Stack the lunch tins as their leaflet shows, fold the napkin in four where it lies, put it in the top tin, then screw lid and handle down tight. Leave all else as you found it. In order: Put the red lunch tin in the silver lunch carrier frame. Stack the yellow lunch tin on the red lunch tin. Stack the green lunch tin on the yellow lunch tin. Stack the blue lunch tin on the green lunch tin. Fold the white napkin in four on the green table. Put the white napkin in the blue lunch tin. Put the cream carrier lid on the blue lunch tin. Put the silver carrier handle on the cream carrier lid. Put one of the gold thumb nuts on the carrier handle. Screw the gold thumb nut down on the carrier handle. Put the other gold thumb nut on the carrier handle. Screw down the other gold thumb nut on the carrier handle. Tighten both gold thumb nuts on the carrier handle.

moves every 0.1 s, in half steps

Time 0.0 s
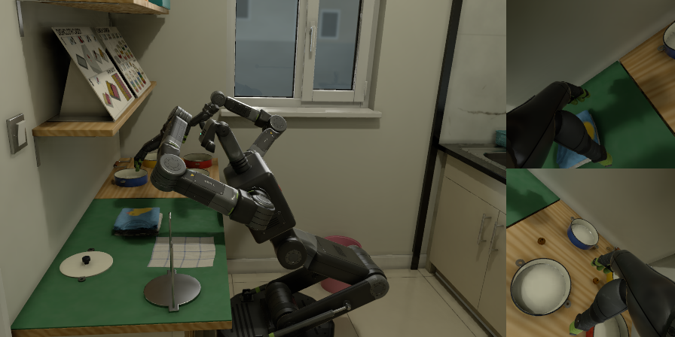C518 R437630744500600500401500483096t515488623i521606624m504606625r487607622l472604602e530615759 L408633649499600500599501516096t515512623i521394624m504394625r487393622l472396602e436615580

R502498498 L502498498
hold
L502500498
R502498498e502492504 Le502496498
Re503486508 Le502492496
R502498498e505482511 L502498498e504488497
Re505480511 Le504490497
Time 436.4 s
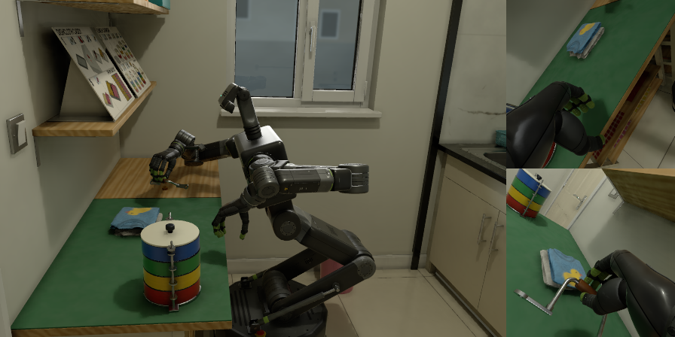C518 R415645651478586454465449422013t515533625i521561625m504560626r487557621l472557609e432654762 L489655557497600501593503463050t515485625i521421626m504420625r487421622l473418609e584612571

R504446502e520454498 L504448502e508454481
R502444502500500500500e519450496 L500444502e508452481
R500450502e520452498 L500450502e508454483
R500456502e522454501 L500454500e508454483
R500456502e522454501 L500454502500500502500e508452485
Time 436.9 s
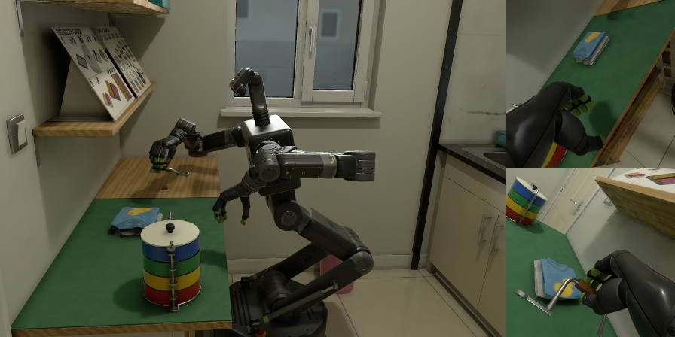C518 R416632651478586454465449421013t515533625i521561625m504560626r487557621l472557609e437642761 L490642557498600501593503463050t515485625i521421626m504420625r487421622l473418609e586600566

R500456502e522452501 L500454502e506450485
R500456502e520452500 L500454502e506448485
R500456502e518452500 L500454502e504448484
R500456502e518454500 L500454502e504450484
R500454502e516452500 L498454502e502450484
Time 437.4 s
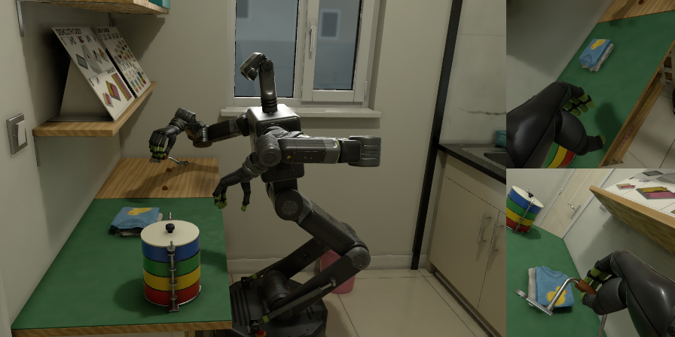C518 R416621651478586454465449421013t515533625i521561625m504560626r487557621l472557609e442629761 L490630557497600501593503463050t515485625i521421626m504420625r487421622l473418609e587587562

R498456504e516454500 L498456502e502448486
R498458504e516456500 L498458502500500498500e502450486
R498458504e514456498 L500456502e501450488
R498458502e512458497 L498456502e501450490
R498460502e513460495 L498458502e501450490
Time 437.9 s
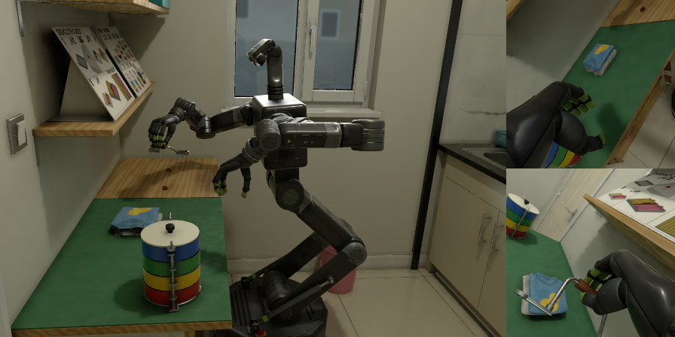C518 R416611651478586454465449421013t515533625i521561625m504560626r487557621l472557609e446618761 L490621557498600501593503463050t515485625i521421626m504420625r487421622l473418609e587574559

R496464502500500498500e515462496 L498462502e501450490
R498474502e516468498 L498470504e499452490
R498486502 L498482502
L498494502498500498500
R498500502
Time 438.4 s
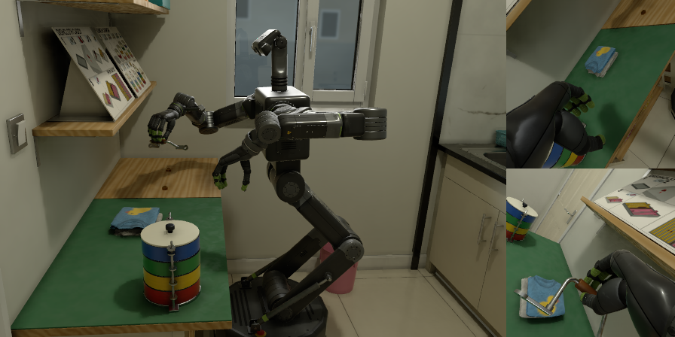C518 R415606651479586454464450421013t515533625i521561625m504560626r487557621l472557609e449612760 L490615557498600501593502463050t515485625i521421626m504420625r487421622l473418609e587565557

hold
hold
hold
hold
B500503500
B499509500
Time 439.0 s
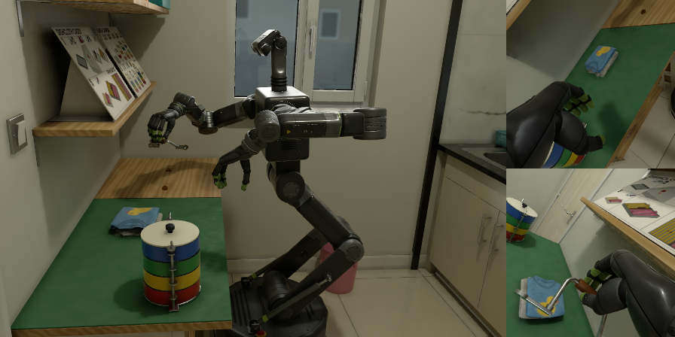C518 R415606651479586454464449421013t515533625i521561625m504560626r487557621l472557609e449612760 L489615556499600500593501463050t515485625i521421626m504420625r487421622l473418609e587565557

B498516499
B497522499
B496529499
B495535499
B494541499
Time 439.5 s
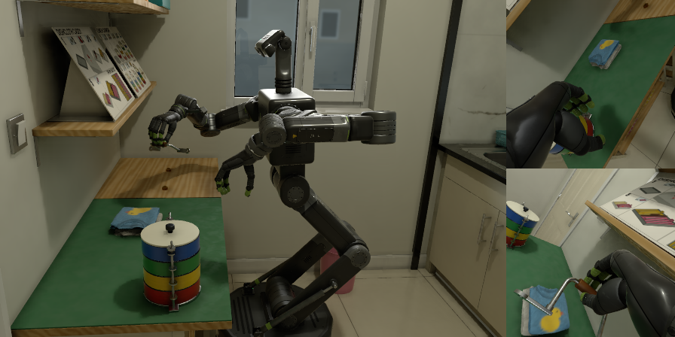C518 R419606637479586454464449422013t515533625i521561625m504560626r487557621l472557609e453612748 L493615542499600500593501462050t515485625i521421626m504420625r487421622l473418609e590565544

B494546499
B493551499
B493555498
B492559498
Rt498523492r501499500 B492561498
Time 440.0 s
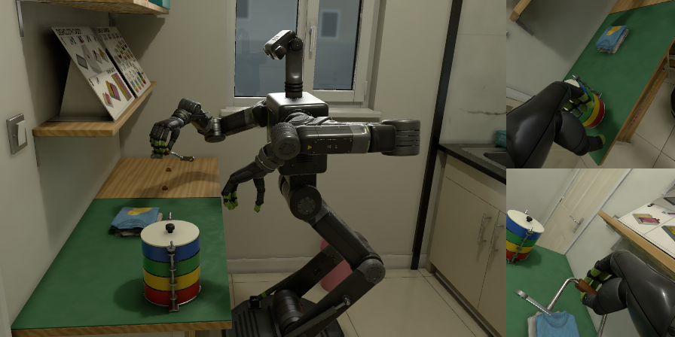C518 R427606610479586454464450422013t515533625i521561625m504560626r487557621l472557609e461612722 L500615515499600500592501462050t515485625i521421626m504420625r487421622l473418609e597565517

B491564498
B491566498
B491567498
B492566498
B492564498
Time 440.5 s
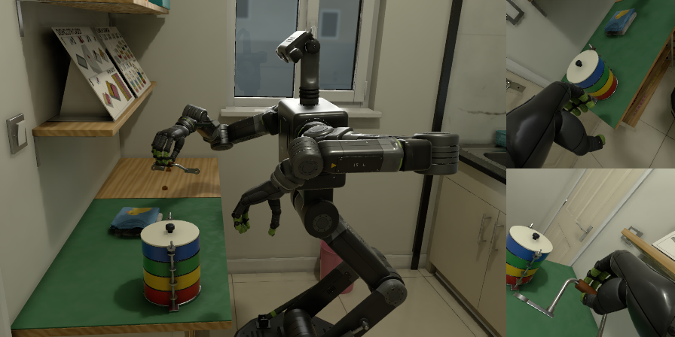C518 R436606576478586455463450422013t514533625i521561625m504560626r488558622l472557609e470612688 L508615481499600501592502461050t515485625i521421626m504420625r487421622l473418609e605565483

L497498506500500500500 B492564498
B492562498
B492558498
B492555498
B493551499
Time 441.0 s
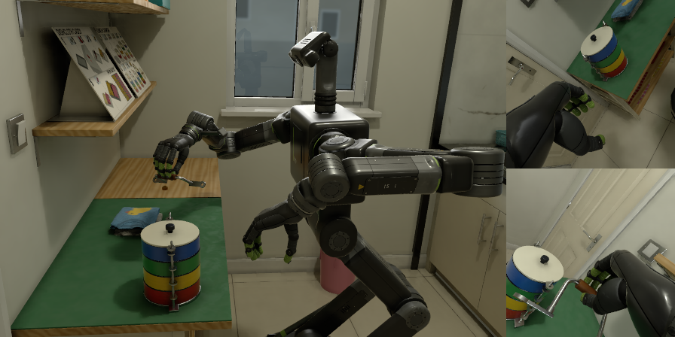C518 R444606547478586455462450422013t514533625i521561625m504560626r488558622l472557609e479612658 L515615451499600501592502461050t515485625i521421626m504420625r487421622l473418609e612565451

B494547499
Rt500523492m501493497r500497499 B495541499
B495535499
B496529499
B497523499
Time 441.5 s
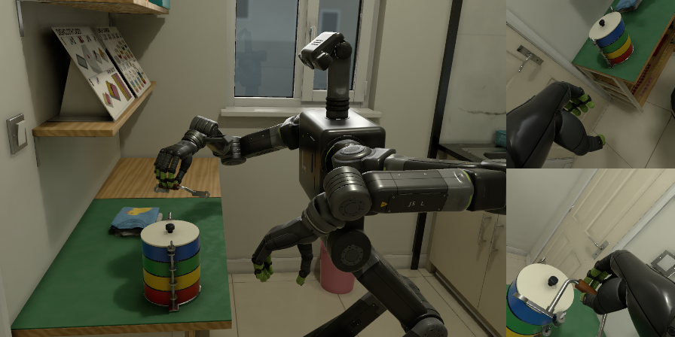C518 R448606528478586455462450422013t514533625i521561625m504560626r488558622l472557609e485612638 L520615432498600501592502460050t515485625i521421626m504420625r487421622l473418609e617565431

B498517499
B499509500
hold
hold
R500498504498502502500 L489498507
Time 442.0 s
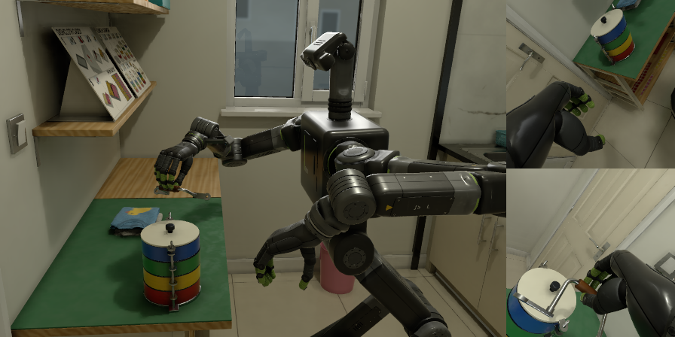C518 R449606526477586455462449423013t514533625i521561625m504560626r488558622l472557609e486612634 L520615429499600501592502460050t515485625i521421626m504420625r487421622l473418609e618565426

R502498496498506504500 L479498506502500502500
R503498490495510509500 L465498510
R503496488492514513500t501523492 L453496519502502504500
R503496490490518515500 L442492527501502506500
R505496491488520517500 L436488531503502508500
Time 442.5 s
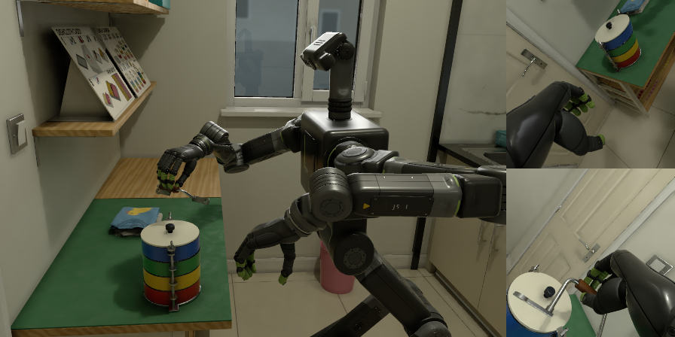C518 R449605523466582453459442429013t515533625i521561625m504560626r488558622l472557609e487617631 L511614432496600502591505460050t515485625i521421626m504420625r487421622l473418609e611565420

R505496491488520517500 L434490532503502506500
R507496489488520517500 L432492532503502506500
R508496487490520517500 L431492534503502508500
R508496487490520519500 L431492536503502508500
R506496487488520519500 L431494534501500506500
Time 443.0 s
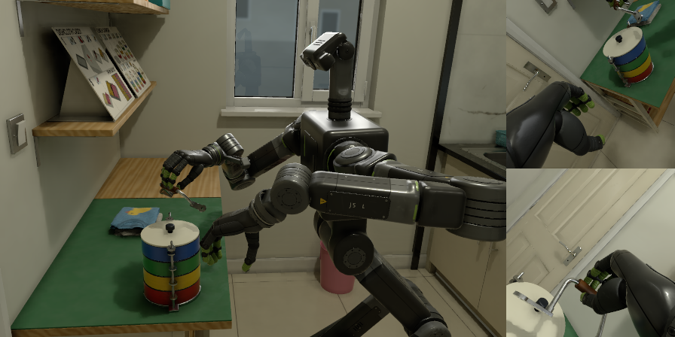C518 R450604519444568454458428445013t515533625i521561625m504560626r488558622l472557609e492629623 L492612442489599506590512458050t515485625i521421626m504420625r487421622l473418609e594568411

R506496487488520519500 L431496534501500506500
R506498487488520517500 L433496536503502508500
R506498487490520517500 L437494537503502508500
R506498487490520519500 L437496537503502508500
R504498486488520519500 L435500534503502508500
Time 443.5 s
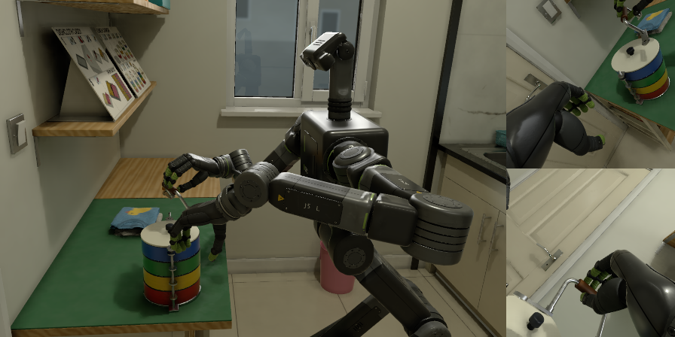C518 R451603515426553459462417460013t515533625i521561625m504560626r488558622l472557609e501642611 L474612451483598508588519457050t515485625i521421626m504420625r487421622l473418609e576575406

R504500484488520519500 L435504534503502508500
R504502484488522519500 L435504536503502508500
R504502482490522517500e542530451 L439506539503502508500
R502504482490520517500 L441510541503502508500
R500502482488520519500 L442512545503502508500
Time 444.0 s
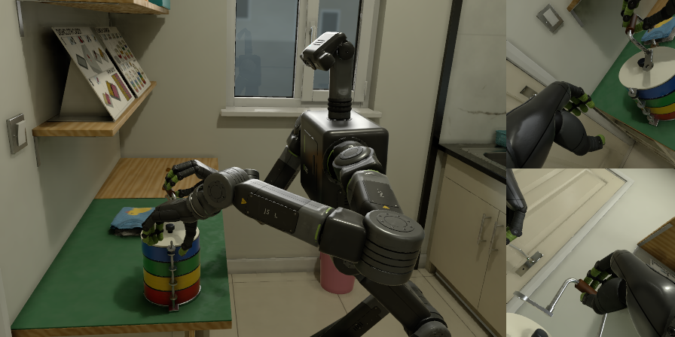C518 R451603511412537469470408475013t515533625i521561625m504560626r488557622l472557609e512651598 L458614460477597512586526456050t515485625i521421626m504420625r487421622l473418609e558583405

R500504480488520519500 L442512549503504508500
R500506480488520519500 L444514550503504508500e438524513
R500510480490520517500 L446516546503502508500
R500512482490520517500t502523491e500498470 L451516542503502508500
R500512484490516515500e480490481 L455518539503502506500
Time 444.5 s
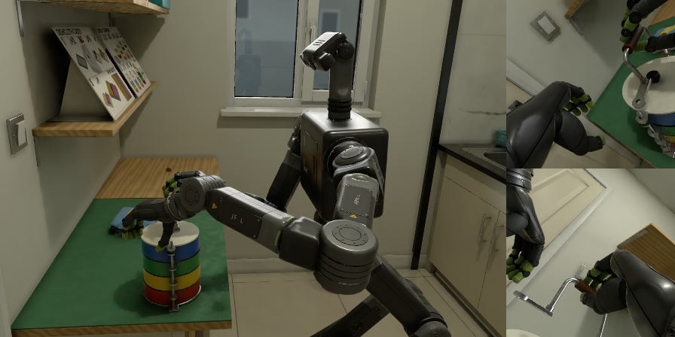C518 R451605506404521483481402489013t515533625i521561625m504560626r488557622l472557609e520654587 L444618472471594516583533455050t515485625i521421626m504420625r487421622l473418609e542590409

R501514492493510511500 L466514530503502504500
R500516498 L479508522
R502512502500502502500 L493502511
L500498504500500502500
hold
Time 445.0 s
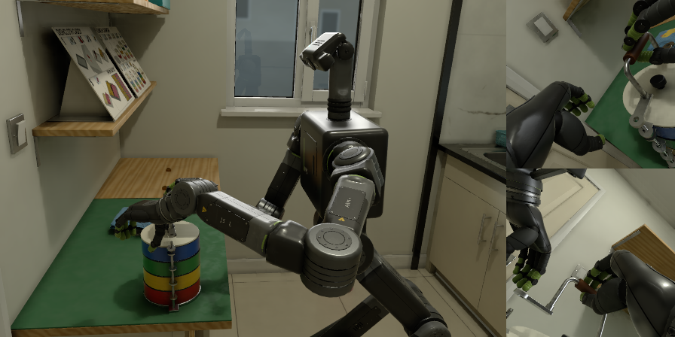C518 R451608505402516486485402492012t516533625i521561625m504560626r488557621l472557609e518653587 L440620475470594517582535454050t515485625i521421626m504420625r487421622l473418609e536593411

hold
hold
R502500500502500500500
R502504500504500502500
R502506500503500504500
R500506502502500504500
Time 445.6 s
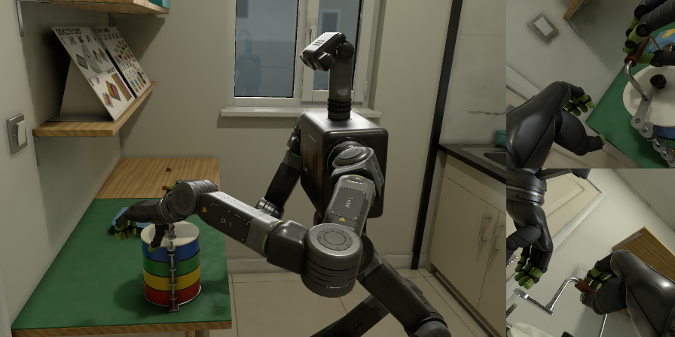C518 R451609505402515486486401490012t516533625i521561625m504560626r488557621l472557609e518653587 L440620475470594517582535454050t515485625i521421626m504420625r487421622l473418609e537593411

R500506502502500504500
R502504504
R502500502502500502500
hold
hold
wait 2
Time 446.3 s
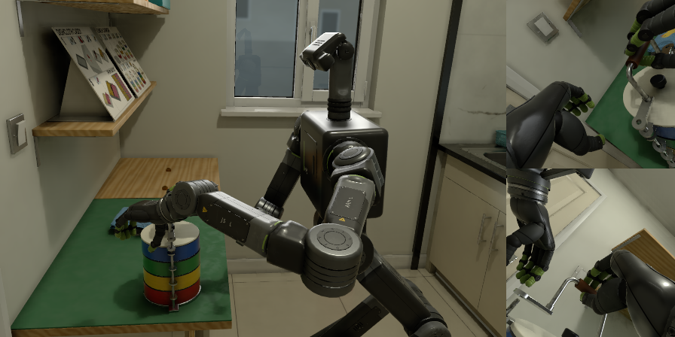C518 R451610505402513486488401488012t516533625i521561625m504560626r488557621l472557609e517653588 L440620475470594517582535454050t515485625i521421626m504420625r487421622l473418609e537593411

hold
R502500504t500522492
hold
R502502502
R502502502
R502502502
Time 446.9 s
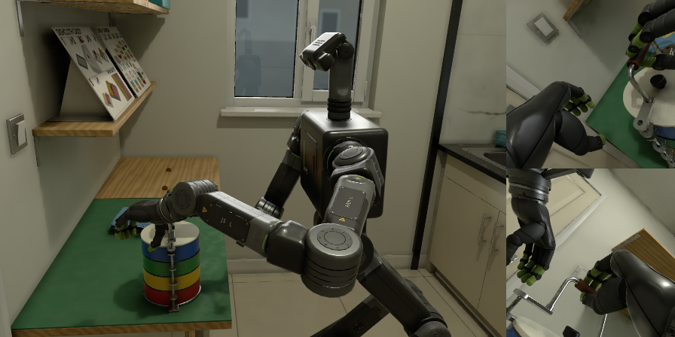C518 R451611505402513486488401489012t516533625i521561625m504560626r488557621l472557609e517653589 L440620475470594517582535454050t515485625i521421626m504420625r487421622l473418609e537593411

R502502502
R502504502
R502504502
R502502502
R502502502
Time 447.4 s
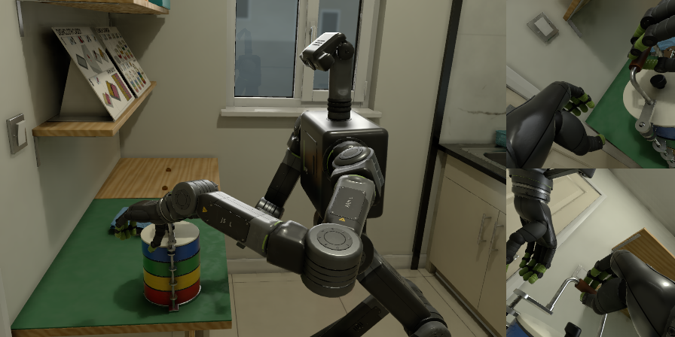C518 R451612505402513486488401489012t516533625i521561625m504560626r488557621l472557609e518653589 L440620475470594517582535454050t515485625i521421626m504420625r487421622l473418609e537593411

R500502502
R500502502
R502502502
hold
hold
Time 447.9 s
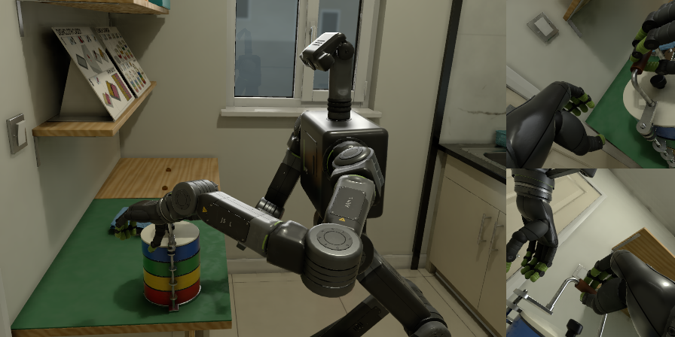C518 R451613505402513486488401489012t516533625i521561625m504560626r488557621l472557609e518653589 L440620475470594517582535454050t515485625i521421626m504420625r487421622l473418609e537593411

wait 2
R502500502500500502500
R502502504500500504500
R503504504499500506500
R504502502
R504504502500500504500
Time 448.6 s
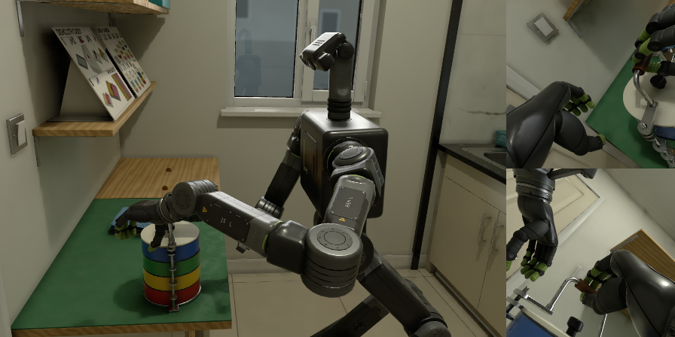C518 R451614505402510486491401489012t516533625i521561625m504560626r488557621l472557609e518653590 L440620475470594517582535454050t515485625i521421626m504420625r487421622l473418609e537593411

R504502500500500504500
R502504502
R500502502500500502500
R500504504
R502502502
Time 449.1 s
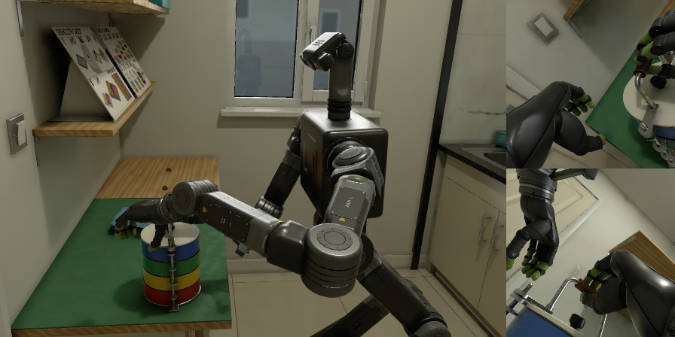C518 R451615505401508486493401489012t516533625i521561625m504560626r488557621l472557609e517653591 L440620475470594517582535454050t515485625i521421626m504420625r487421622l473418609e537593411

R502502502
hold
R500502502
hold
R500498502
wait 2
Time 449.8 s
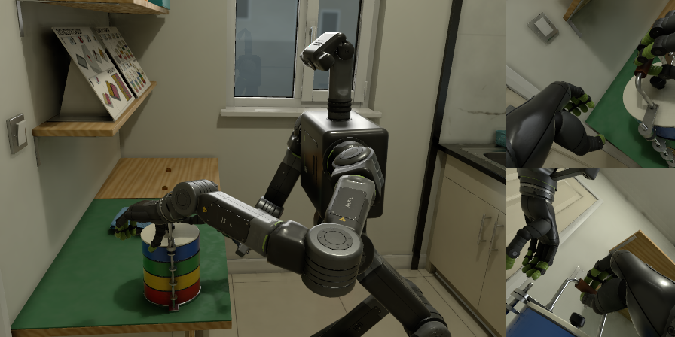C518 R452616505401508486494401489013t516533625i521561625m504560626r488557621l472557609e517653591 L440620475470594517582535454050t515485625i521421626m504420625r487421622l473418609e537593411

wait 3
Rt500518494i499490496m500494497r500499500
Rt500507498i500496499m500498499
Rt500499500i500501500m500501500r500501500
Rt500499500i500501500m500501500r500501500l500502500
Rt500498500i500502500m500502500r500502500l500503500
Rt500498500i500502500m500502500r500503500l500503500
R502496502t500495500i500505500m500505500r500506500l500506500
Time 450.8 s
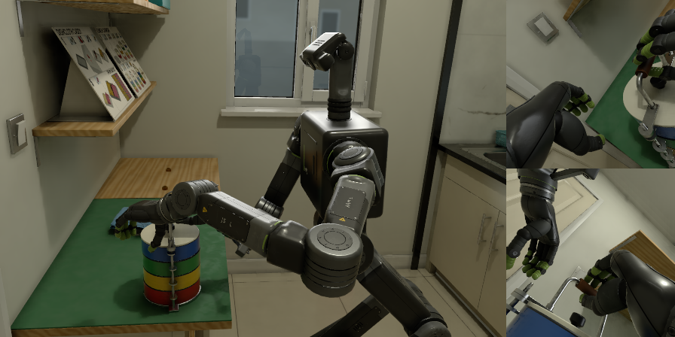C518 R452616505401508486493401489019t516530625i521565626m504563626r488560622l472560609e517653591 L440620475470594517582535454050t515485625i521421626m504420625r487421622l473418609e537593411

Rt500491500i500509500m500509500r500510500l499513500
Ri500507499m500508499r500510500l499512500
Ri500503500m500504499l501508500
Rt500499499
hold
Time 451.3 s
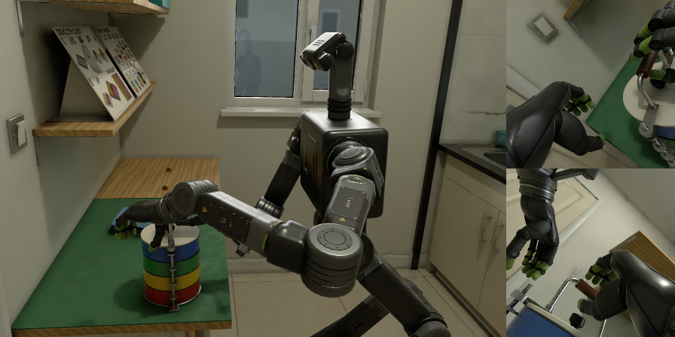C518 R452615505401508486493401489035t515522624i521572626m504571625r488571622l472574609e517653591 L440620475470594517582535454050t515485625i521421626m504420625r487421622l473418609e537593411

hold
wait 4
R506498501
R512498501
R524496505
R531494508
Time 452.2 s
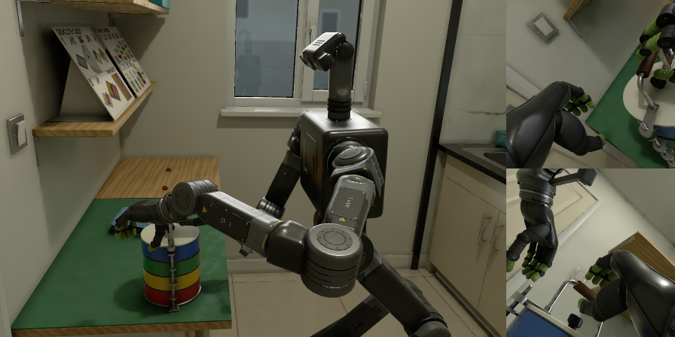C518 R454615505401508486493401489034t516522624i521572626m504571625r488571622l473574609e519654591 L440620475470594517582535454050t515485625i521421626m504420625r487421622l473418609e537593411

R539494511500500498500
R545492511500500496500
R547488512501500492500
R543484511501500488500
R527488509
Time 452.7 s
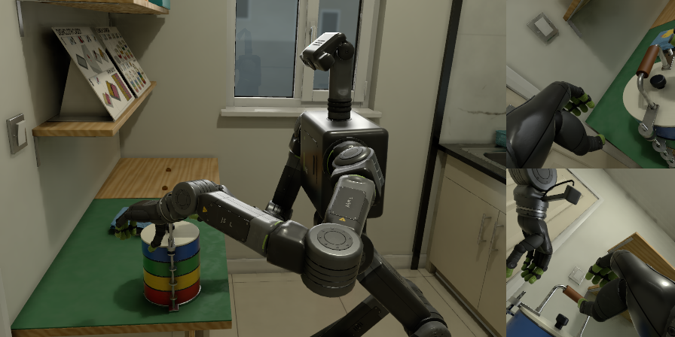C518 R466613508402515486487402488034t516522624i521572626m504571625r488571622l473574609e526657592 L440620475470594517582535454050t515485625i521421626m504420625r487421622l473418609e537593411

R511494505
hold
hold
hold
L504488500498500498500
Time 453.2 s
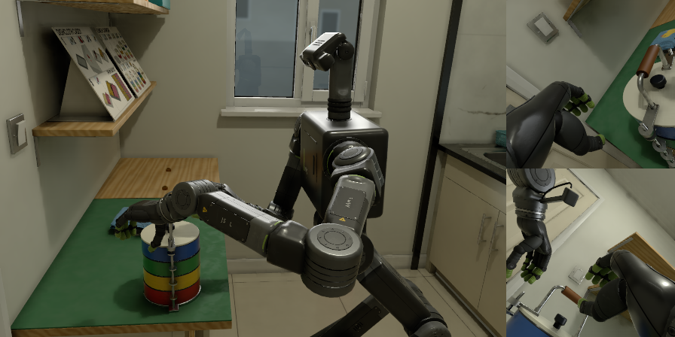C518 R466613508402515486487402488034t516522624i521572626m504571625r488571622l473574609e527657592 L440620475470594517582535454050t515485625i521421626m504420625r487421622l473418609e537593411

L510474497498502496500
L519452494497502494500
L527438491495504491500
L537424494493504489500
L546422502492504487500
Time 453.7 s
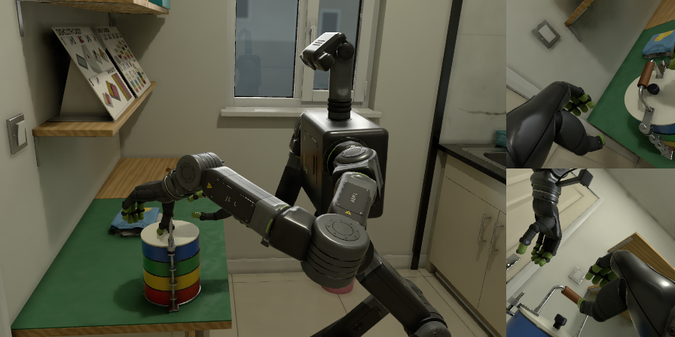C518 R466613508402515486487402488034t516522624i521572626m504571625r488571622l473574609e527657592 L447606473477596514583527451050t515485625i521421626m504420625r487421622l473418609e537588410

L558432519493504489500
L564448534495506491500
L565464544495506491500
L561474546
L546482538498502496500
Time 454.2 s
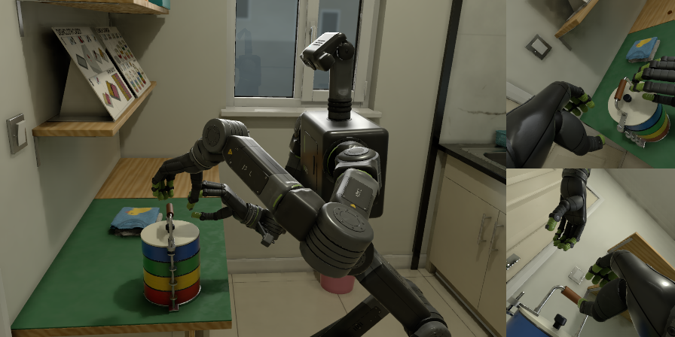C518 R466613508402515486487402488034t516522624i521572626m504571625r488571622l473574609e527657592 L463596481483598510583520447050t515485625i521421626m504420625r487421622l473418609e537583409

L529488526498502498500
L512492514
hold
hold
hold
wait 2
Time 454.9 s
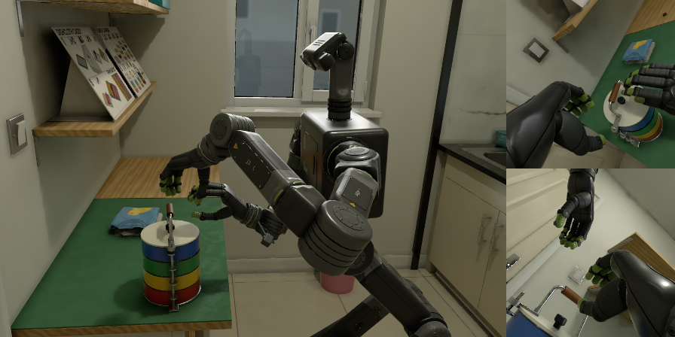C518 R466613508402515486487402488034t516522624i521572626m504571625r488571622l473574609e527657592 L465595483484598510582519446050t515485625i521421626m504420625r487421622l473418609e537582409

L497500506
hold
hold
hold
hold
B501496500
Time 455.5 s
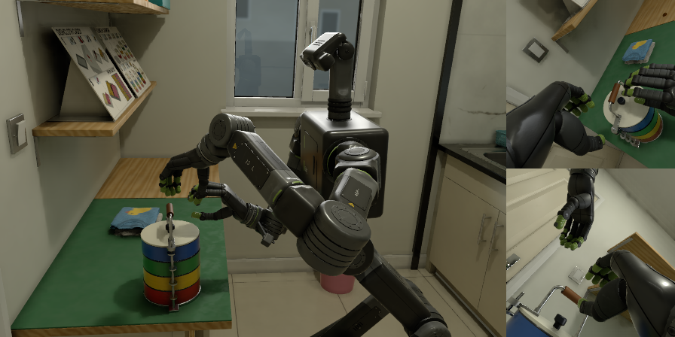C518 R466613508402515486487402488034t516522624i521572626m504571625r488571622l473574609e527657592 L465595484484598510582519446050t515485625i521421626m504420625r487421622l473418609e536582410

B502489500
B503480500
B504472500
B505464500
B507456500
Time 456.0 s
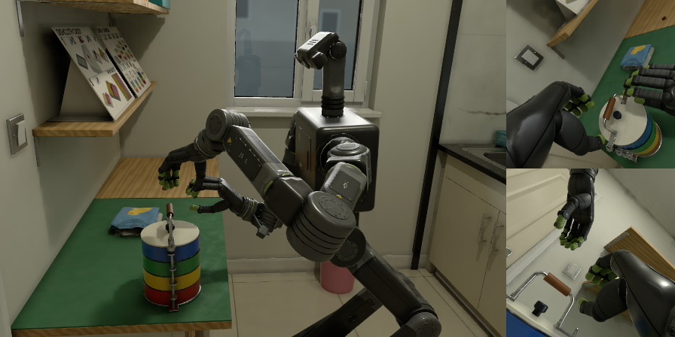C518 R463613521402515486487402488034t516522624i521572626m504571625r488571622l473574609e524657604 L461595498484598510582519446050t515485625i521421626m504420625r487421622l473418609e532582421

B508449500
B509443500
B509439499
B510435499
B511431500
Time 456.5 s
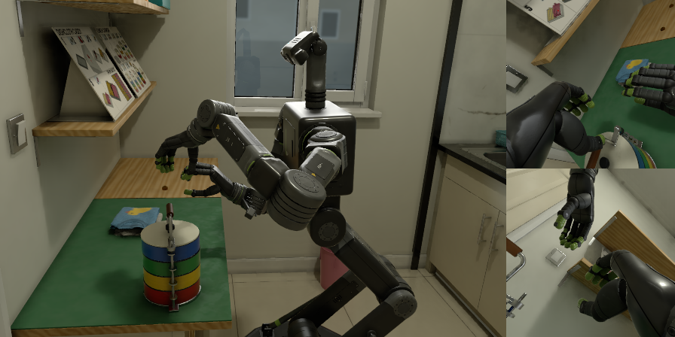C518 R455613549402515487487402488034t516522624i521572626m504571625r488571622l473574609e516657633 L454595525484598510582519446050t515485625i521421626m504420625r487421622l473418609e525582451

B511429500
B511428500
B511429500
B511431500
B510432500
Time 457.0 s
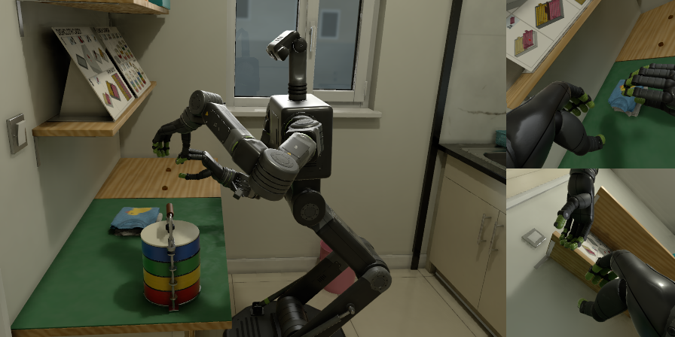C518 R445613586402515486487402488034t516522624i521572626m504571625r488571622l473574609e506657670 L444595562484598510582519446050t515485625i521421626m504420625r487421622l473418609e515582487

B510436500
B509440499
B509446499
B508452500
B506459500
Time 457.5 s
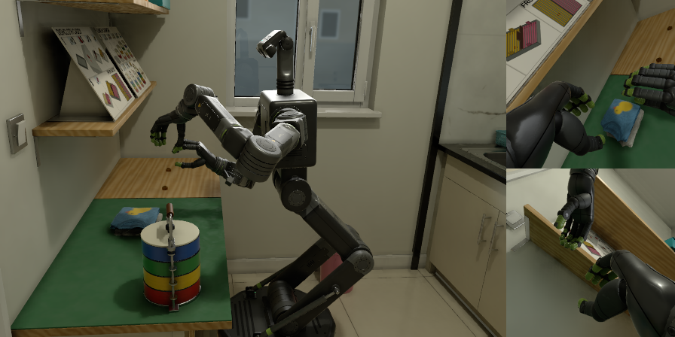C518 R436613618402515486487402488034t516522624i521572626m504571625r488571622l473574609e498657699 L435595595484598510582518446050t515485625i521421626m504420625r487421622l473418609e507582517

B505467500
B504474500
B503483500
B501491500
hold
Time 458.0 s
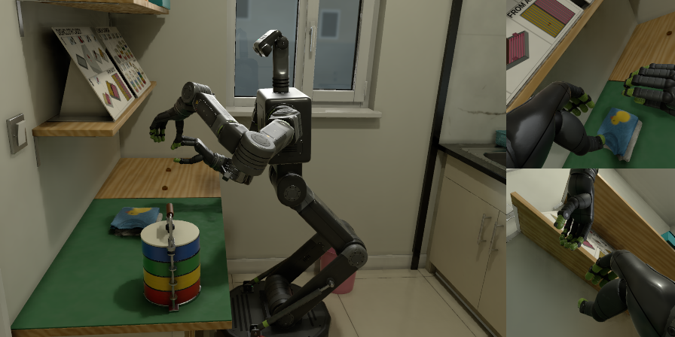C518 R434613628402515486487402488034t516522624i521572626m504571625r488571622l473574609e495657711 L432595605485598510582518446050t515485625i521421626m504420625r487421622l473418609e504582529

hold
hold
hold
hold
hold
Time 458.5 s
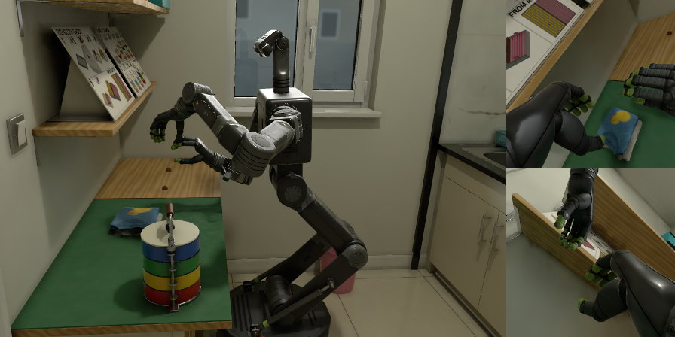C518 R434613628402515487487402488034t516522624i521572626m504571625r488571622l473574609e495657712 L432595604484598510582519446050t515485625i521421626m504420625r487421622l473418609e504582529

hold
hold
R497494508500498496500
R492490517503494492500
R484486528506490487500 L500498504
